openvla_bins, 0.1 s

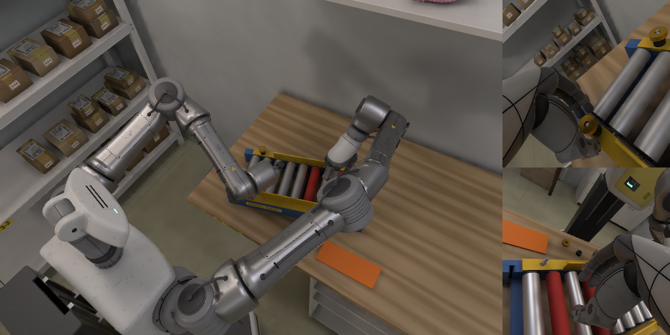R 284 27 1113, 12 58 80, -83 51 -24, 36, tips 14 24 134, 25 77 135, 7 76 135, -11 43 71. L -17 80 1196, 12 58 81, 74 49 -46, 39, tips 14 -23 134, 26 -78 135, 7 -78 135, -11 -44 71. Base. Camera 1103, -12 -58 -80

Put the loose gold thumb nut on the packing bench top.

128 128 128 128 128 128 89 128 128 128 128 128 128 128 128 128 128 128 128 128 128 128 128 128 128 93 128 126 128 128 129 128 128 129 128 128 128 128 128 128 128
